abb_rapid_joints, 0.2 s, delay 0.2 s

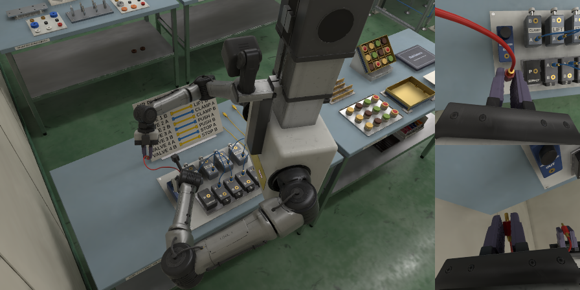R joints 24 54 -31 109 83 -76 -50, 455 -278 226, 7 54 -84, -99 13 0, 14. L joints 70 15 -102 119 49 -55 30, 330 -107 225, 7 -54 -84, -99 -12 0, 14. Torso joints 535. Base. Camera 422 722 1422, -17 -63 -76, -98 21 4
T_ROB_R: MoveAbsJ [23.6,54.4,-30.8,109.2,83.3,-76.3,-50.2], vmax, fine, tool0;
T_ROB_R: g_MoveTo 13.7;
T_ROB_L: MoveAbsJ [70.4,15.0,-102.2,118.8,49.4,-55.0,29.9], vmax, fine, tool0;
T_ROB_L: g_MoveTo 13.7;
Set_torso [535.1];
Set_base [0.0,0.0,0.0];

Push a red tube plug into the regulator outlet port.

T_ROB_R: MoveAbsJ [23.5,54.4,-30.7,109.3,83.2,-76.1,-49.7], vmax, fine, tool0;
T_ROB_R: g_MoveTo 0.5;
T_ROB_L: MoveAbsJ [70.5,15.1,-102.2,118.8,49.4,-54.9,29.7], vmax, fine, tool0;
T_ROB_L: g_MoveTo 0.0;
Set_base [-100.5,-36.9,8.3];
